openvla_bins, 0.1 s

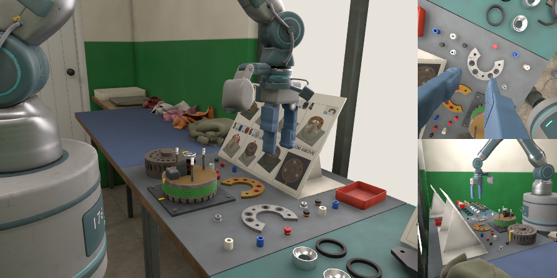R 139 20 741, -3 97 25, -81 12 -58, 44. Camera 399, 0 -96 -27

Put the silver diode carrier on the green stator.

129 135 133 128 114 124 126
